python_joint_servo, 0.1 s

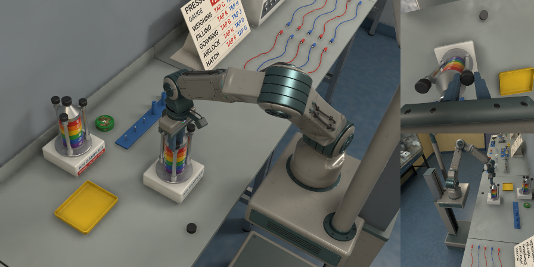R joints -79 42 -71 120 50 56 166, 440 179 239, 0 0 -100, 9 100 0, 25. Torso joints 614. Base. Camera -51 996 1249, 32 -63 -71, -85 -52 8
arm.servo_j([-1.385, 0.726, -1.236, 2.098, 0.866, 0.970, 2.899])
arm.gripper.move(0.025)
torso.move(0.614)
base.move(0.000, 0.000, 0.000)

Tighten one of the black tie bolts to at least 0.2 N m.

arm.servo_j([-1.395, 0.744, -1.256, 2.099, 0.882, 0.986, 2.927])
arm.gripper.move(0.021)
